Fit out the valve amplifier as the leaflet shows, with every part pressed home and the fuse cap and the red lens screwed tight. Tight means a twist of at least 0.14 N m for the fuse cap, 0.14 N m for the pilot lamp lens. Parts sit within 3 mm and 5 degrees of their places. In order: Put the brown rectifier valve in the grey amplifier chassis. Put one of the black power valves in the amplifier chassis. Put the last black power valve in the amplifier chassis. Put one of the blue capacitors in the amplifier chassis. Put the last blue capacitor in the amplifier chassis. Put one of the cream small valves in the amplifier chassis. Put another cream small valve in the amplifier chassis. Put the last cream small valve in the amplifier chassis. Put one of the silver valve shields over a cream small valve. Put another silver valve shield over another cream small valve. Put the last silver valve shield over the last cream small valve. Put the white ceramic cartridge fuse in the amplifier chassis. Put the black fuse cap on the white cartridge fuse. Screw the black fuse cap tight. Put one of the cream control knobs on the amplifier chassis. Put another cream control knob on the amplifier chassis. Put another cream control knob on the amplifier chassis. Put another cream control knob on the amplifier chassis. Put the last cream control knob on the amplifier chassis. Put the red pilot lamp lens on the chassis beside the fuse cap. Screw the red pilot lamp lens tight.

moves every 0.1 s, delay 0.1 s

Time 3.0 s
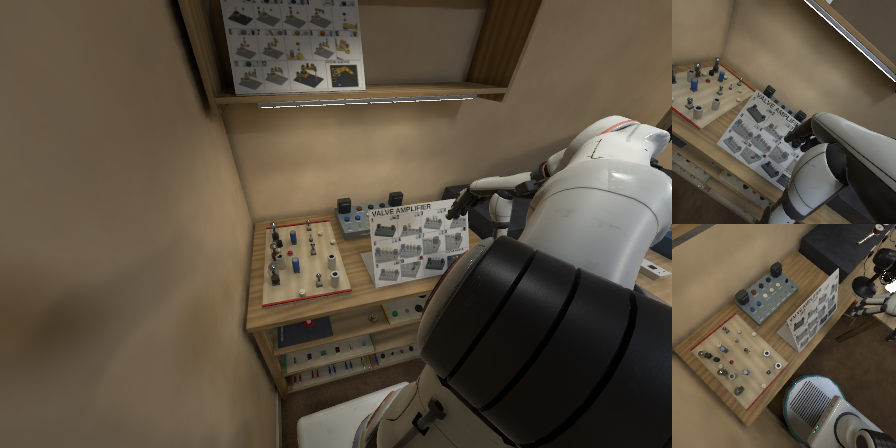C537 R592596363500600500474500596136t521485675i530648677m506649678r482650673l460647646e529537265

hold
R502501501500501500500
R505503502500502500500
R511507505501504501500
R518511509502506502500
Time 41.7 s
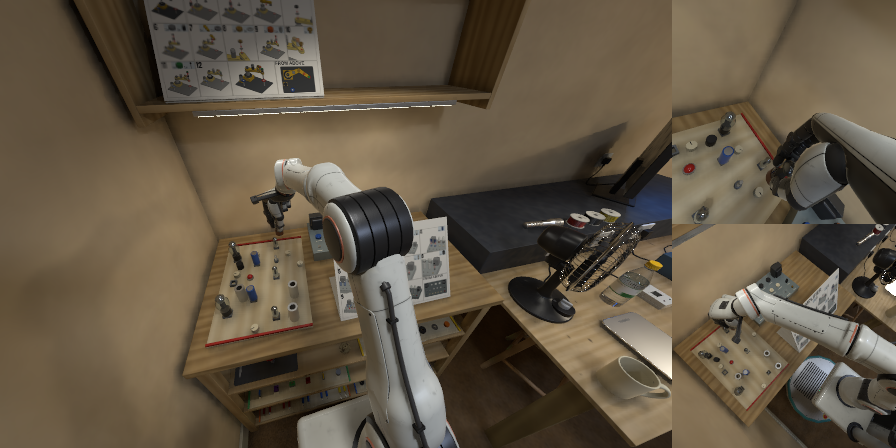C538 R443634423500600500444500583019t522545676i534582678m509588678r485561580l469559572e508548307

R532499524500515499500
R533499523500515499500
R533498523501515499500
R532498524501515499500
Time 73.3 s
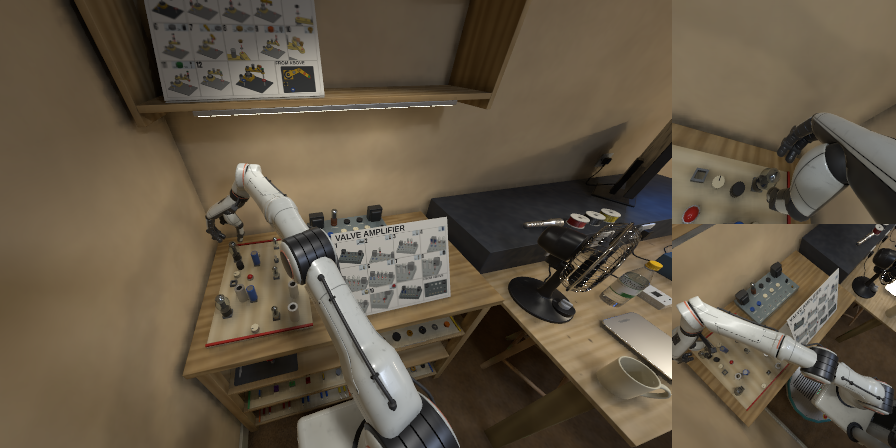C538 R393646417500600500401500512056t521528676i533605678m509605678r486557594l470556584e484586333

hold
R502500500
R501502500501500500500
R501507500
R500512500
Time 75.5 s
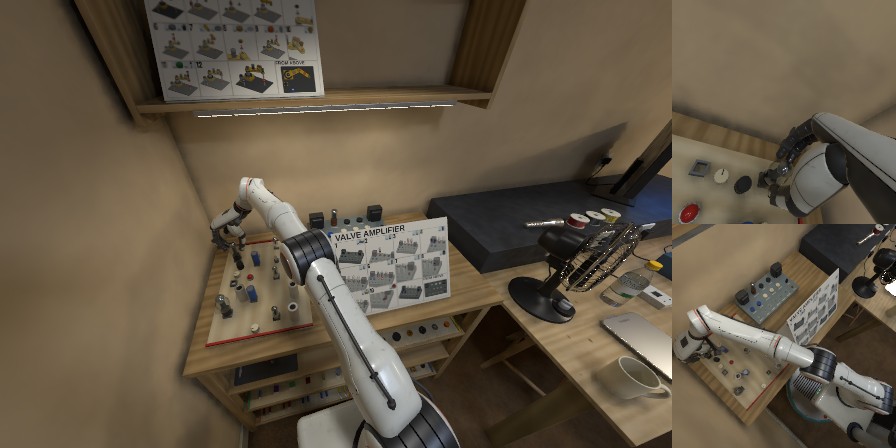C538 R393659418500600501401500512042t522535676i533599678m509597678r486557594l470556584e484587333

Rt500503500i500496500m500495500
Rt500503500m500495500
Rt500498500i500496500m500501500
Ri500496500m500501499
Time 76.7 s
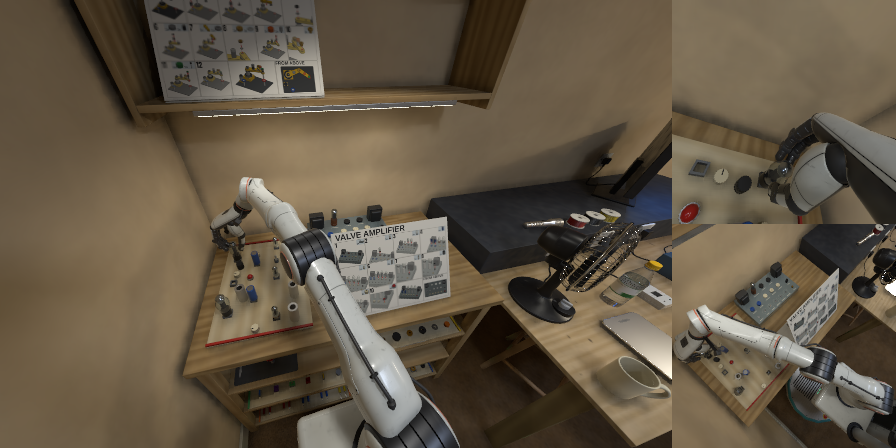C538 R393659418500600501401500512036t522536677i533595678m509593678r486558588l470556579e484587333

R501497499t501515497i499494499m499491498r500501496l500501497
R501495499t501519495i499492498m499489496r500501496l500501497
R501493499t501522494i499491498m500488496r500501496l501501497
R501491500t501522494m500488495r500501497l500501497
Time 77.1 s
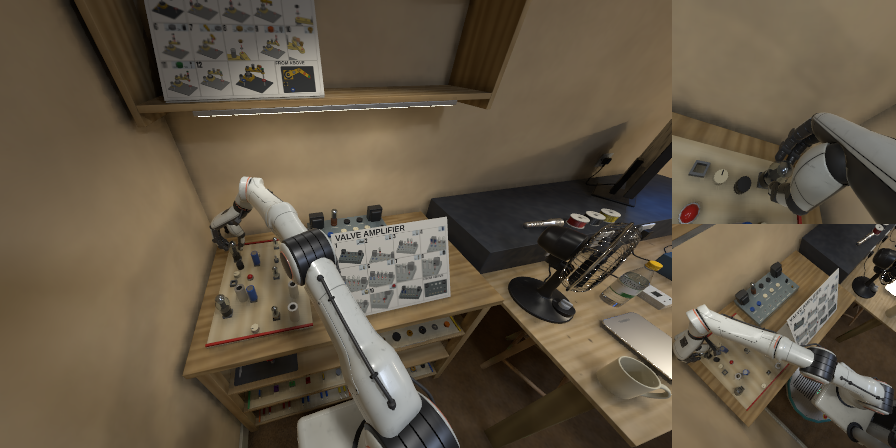C538 R393658418500600501401500512034t522538677i533593677m508592678r486559584l469558576e484587333

R501487500t501523494i499489498m500486495r499501497
R502479499t501524493r499502498l500501498
R502469499t501525493i498489497r499502498
R504463499t501527492m499485494
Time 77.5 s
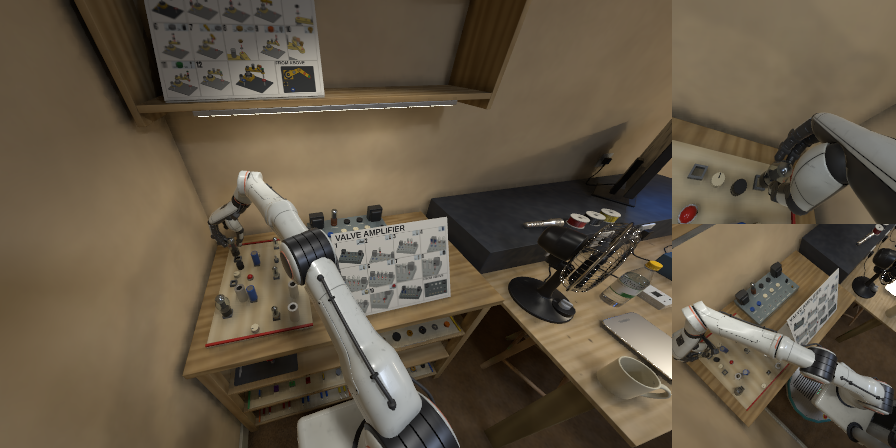C538 R393651418500600501401500512033t522538676i534592678m509591678r485560580l469559573e484587333

R507464500500502500500t501529491i498488496
R517472502500507500500t502531490i498487496m499483493
R527482503500511500500t502532490
R535490504500513500500
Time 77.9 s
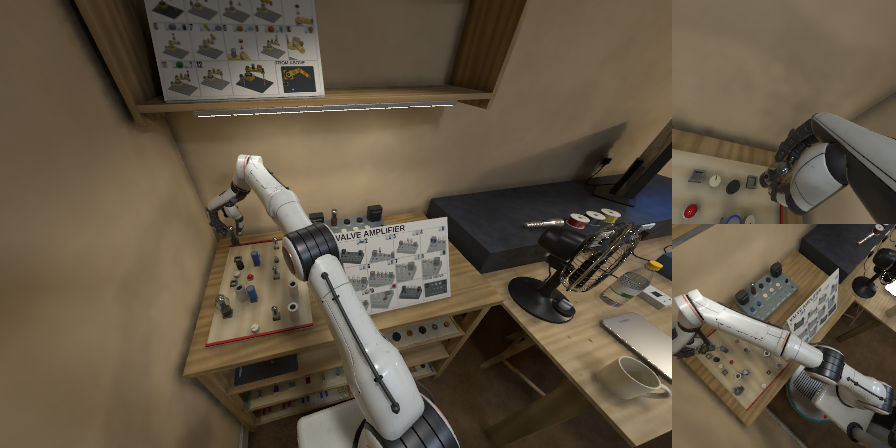C538 R398638419500600501402500519032t522538676i534592678m508591678r485561580l469559572e486582331

R538494505500514500500
R539495505500515500500
R539495505500515500500
R539495506500515499500
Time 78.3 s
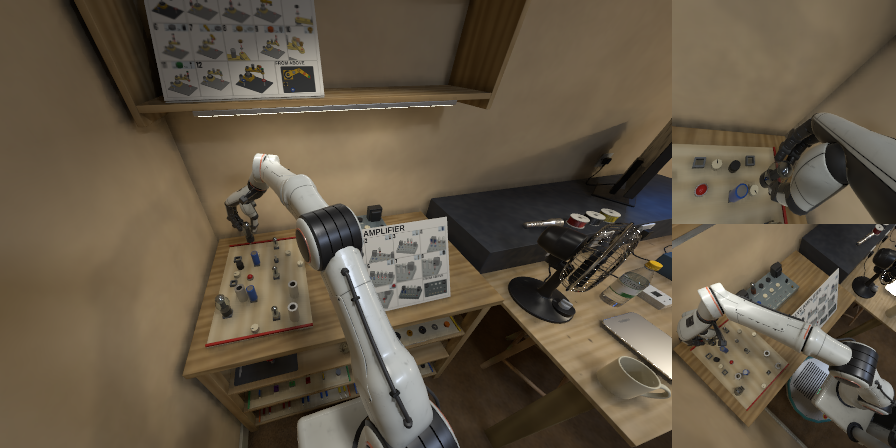C538 R413636421499600501408499540032t522538676i534592678m508591678r485561580l469559572e495565324

R539495507500515499500
R539495507500515499500
R540495507500515499500
R538497508500515499500
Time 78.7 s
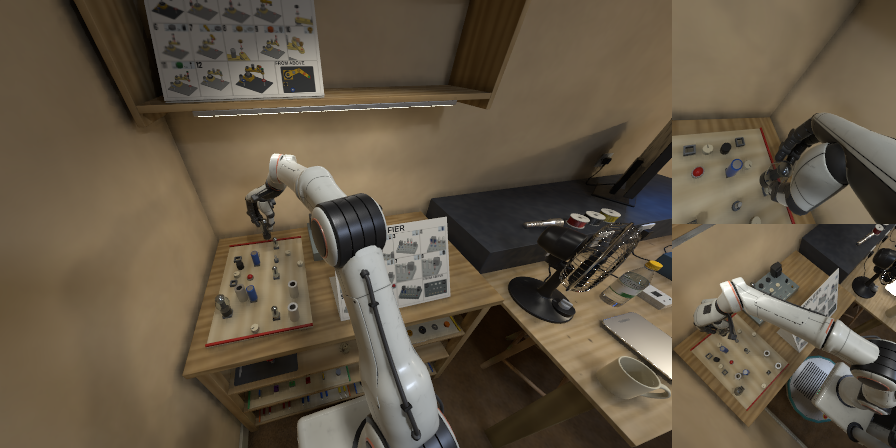C538 R428635424499600501418499558032t522538676i534592678m508591678r485561580l469559572e503556317

R538498510500515499500
R538499511500515499500
R539499512501515499500
R538499511501515499500
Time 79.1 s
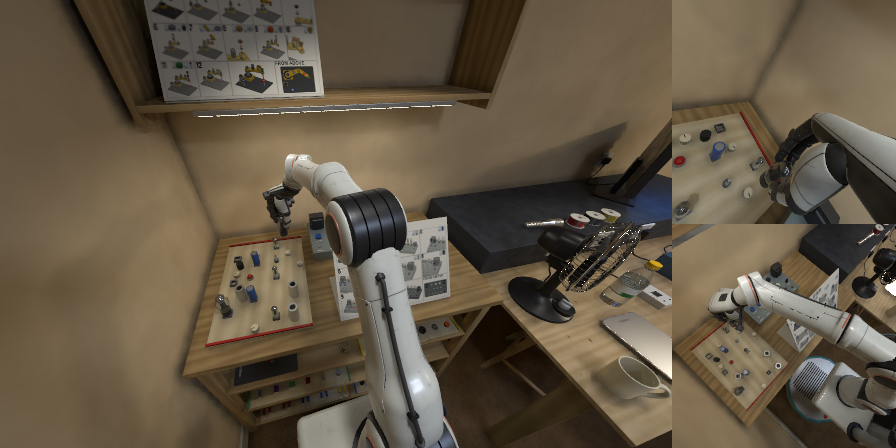C538 R446634429499600500436499577032t522538676i534592678m508591678r485561580l469559572e509552313

R538498511500515499500
R538498511500515499500
R537498512500515499500
R538499512500515498500
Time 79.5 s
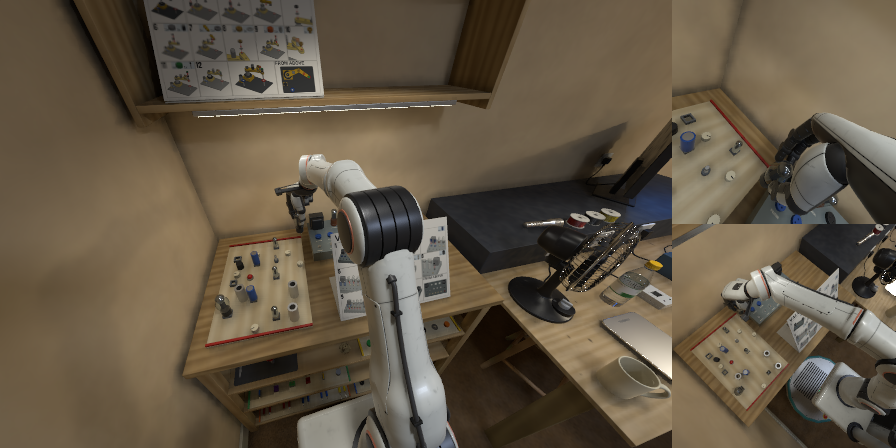C538 R462634434499600500455499590032t522538676i534592678m508591678r485561580l469559572e513549311

R538500511500515498500
R538499510501515499500
R537498511501515499500
R538498512500514499500
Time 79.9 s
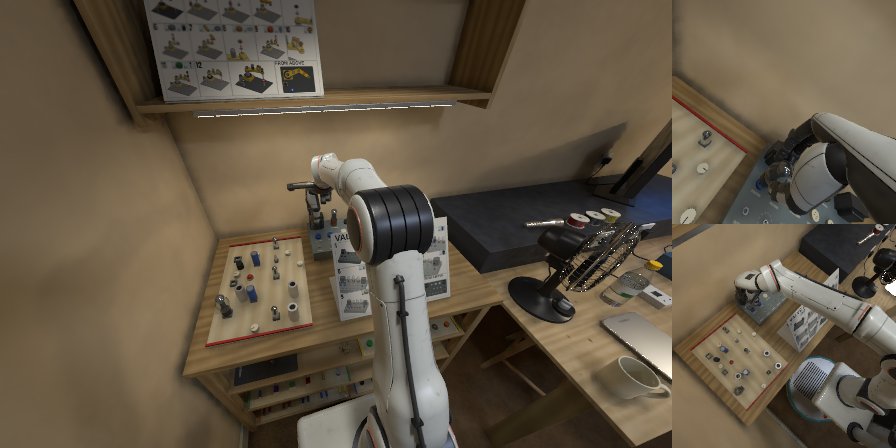C538 R476634439499600500474499597032t522538676i534592678m508591678r485561580l469559572e516548310

R539500514500513499500
R540500517500511499500
R539500519500509499500
R539501521500509499500t501531490
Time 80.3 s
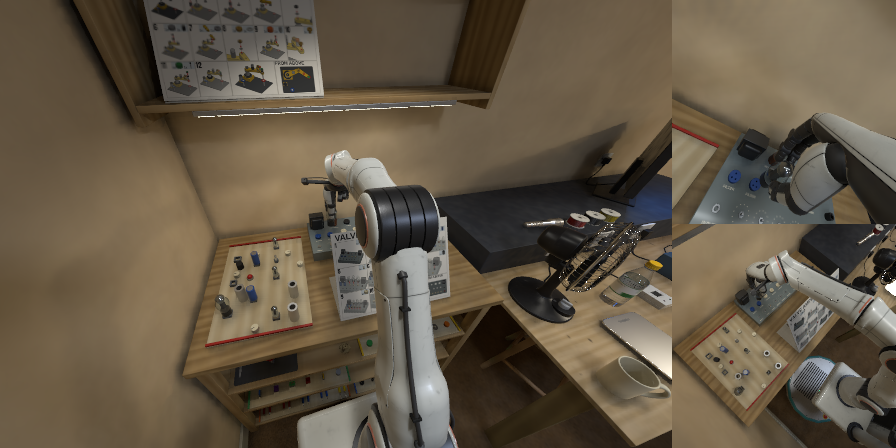C538 R495634446499600500495500600032t522538676i534592678m508591678r485561580l469559572e519549313

R538501522501508499500
R534501524501507499500
R528502527501506499500
R515503531500504499500
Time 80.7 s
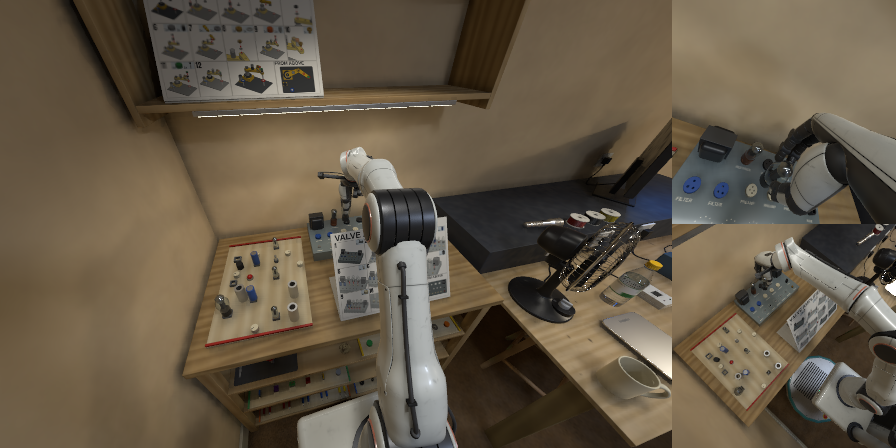C538 R509635458500600500507500600032t521538676i534592678m508591678r485561580l469559572e521554321

R503504534
R497509529
R497514519
R498514508
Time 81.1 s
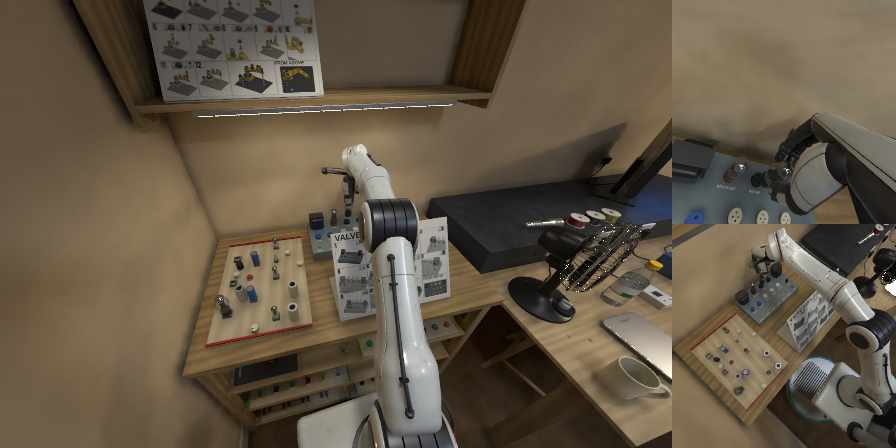C538 R513639469500600499509501600032t521538676i534592678m508591678r485561580l469559572e523566333

R499510502
R499504499
hold
R499499499501500500500
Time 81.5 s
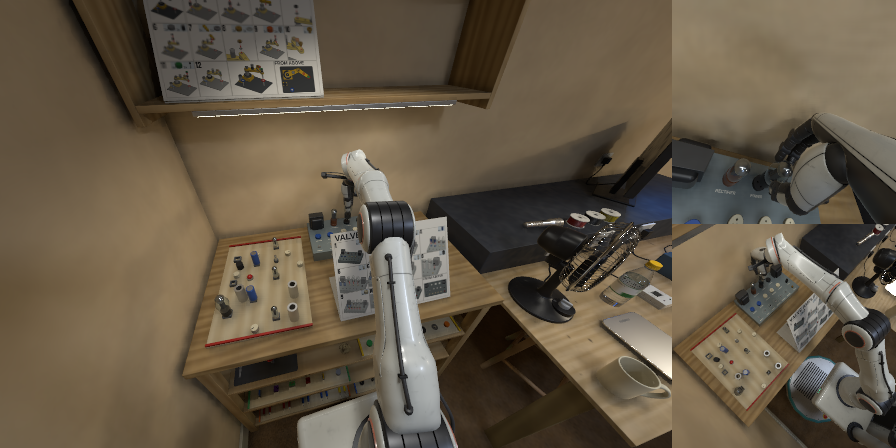C538 R511643472501600500509500600032t521538676i534592678m508591678r485561580l469559572e521569336

R500499499
hold
hold
R499500498501500499500
R498502497502500499500
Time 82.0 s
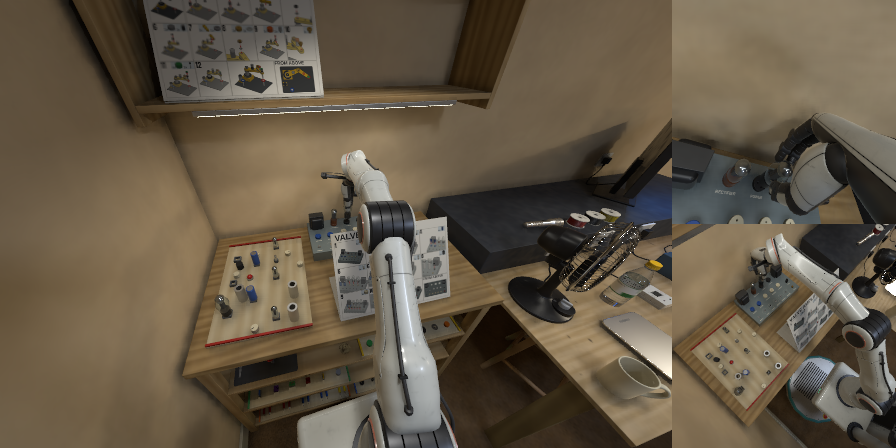C538 R512643471501600500509500600032t521538676i534592678m508591678r485561580l469559572e523569335

R498502497502500499500
R499502498
R500502499
R501502499
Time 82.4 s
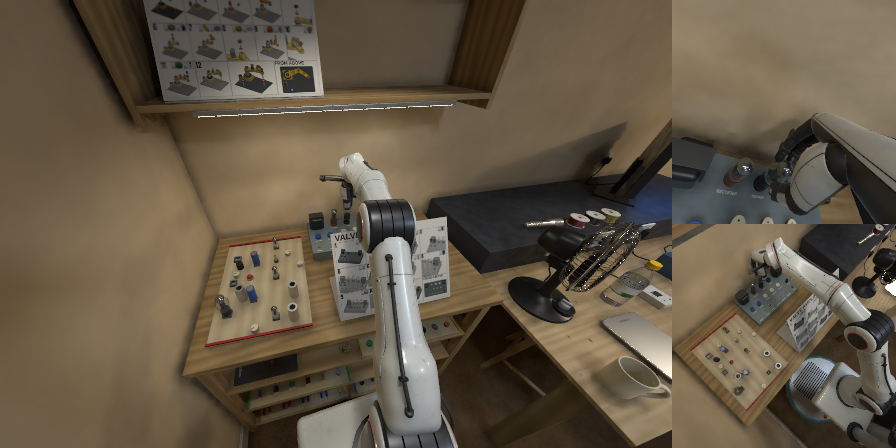C538 R510644472502600503509497600032t521538676i534592678m508591678r485561580l469559572e520567334

R501501499t501531490m500482492
R500501499
R500501499
R500502499
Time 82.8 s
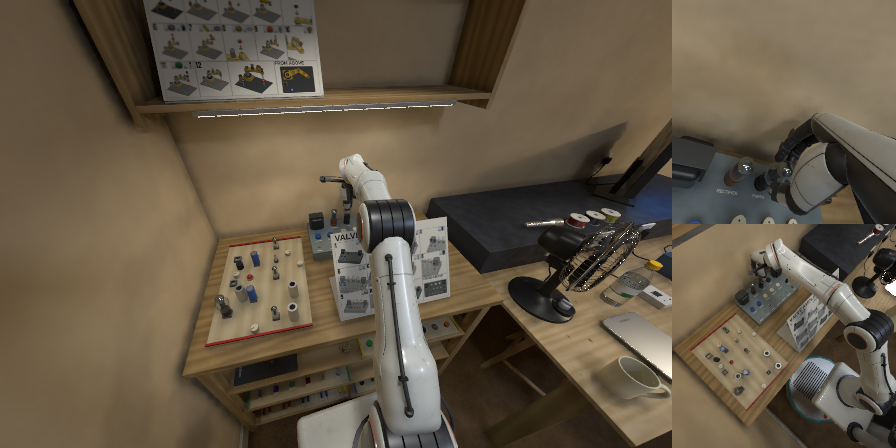C538 R510645472502600503509497600032t521538676i534592678m509591678r485561580l469559572e520567334

R500503499
R500499499
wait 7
R500500499
R500501499
R500502499
hold
R501503499
R501504499
R500504498
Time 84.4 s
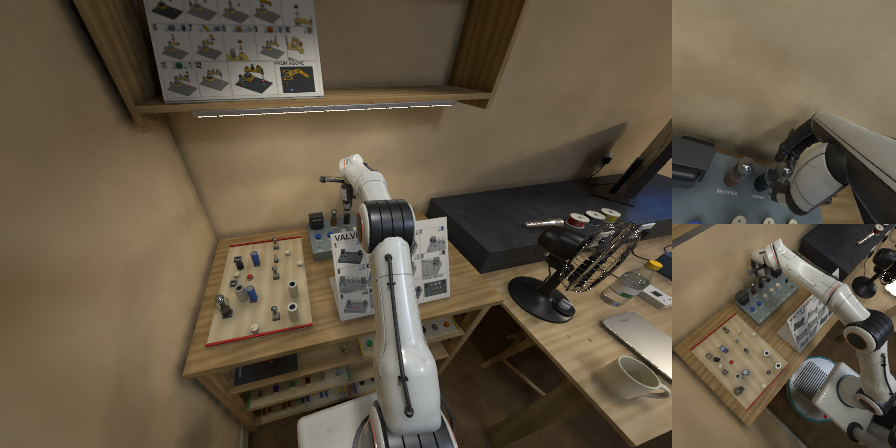C538 R510645472502600503509497600032t521538676i534592677m509591678r485561580l469559572e520568335

R500505498
R500506498
hold
R500507499
R500508499
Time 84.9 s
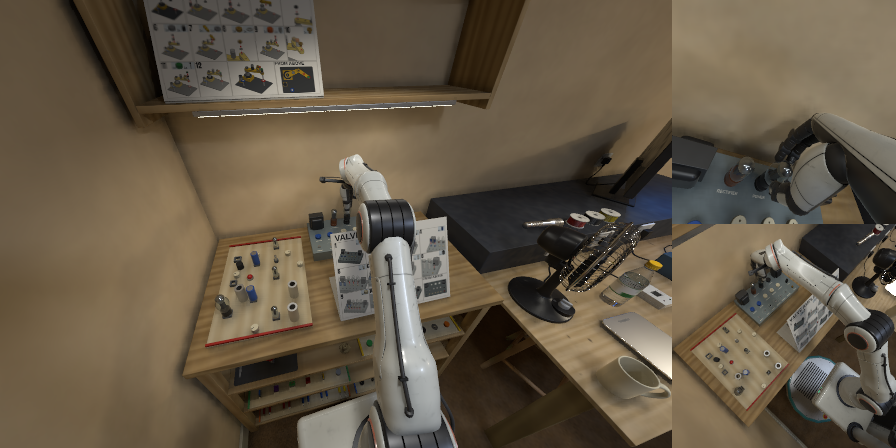C538 R510645472502600503509497600032t521538676i534592677m509591678r485561580l469559572e520567335

hold
R500509498
R500510498
R500511498
hold
R501512498
R501513498
Rt503532490i498487496m499484494
R500514498
R500515498
R500499500500500500500
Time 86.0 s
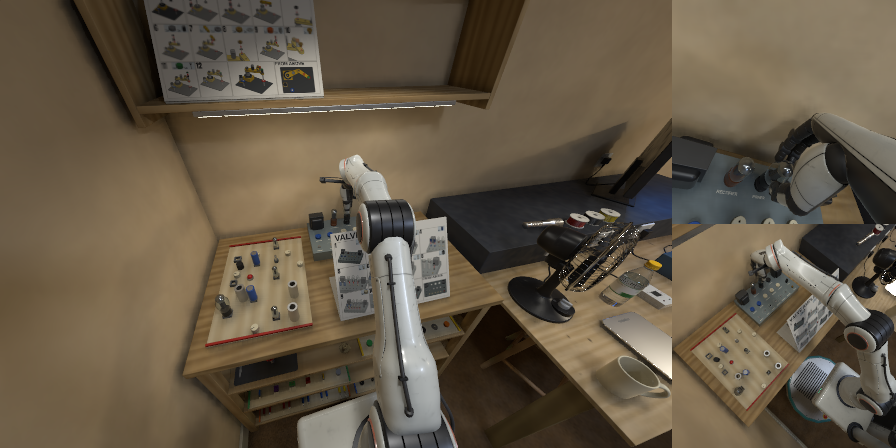C538 R512647472502600503509496600032t521538676i534592677m508591677r485561580l469559572e523569335

R501499499
hold
R501500498
hold
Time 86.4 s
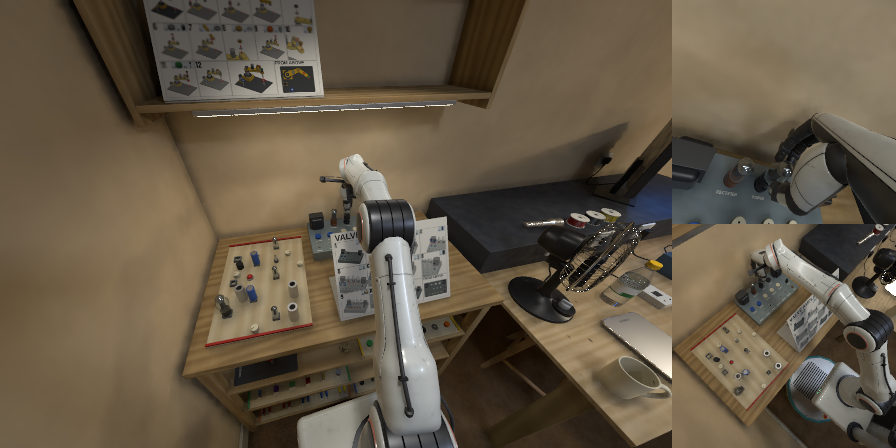C538 R512645471502600503509497600032t521538676i534592677m508591678r485561580l469559572e522567334

hold
R500499498499501500500
R500498498
R500498498499500499500
hold
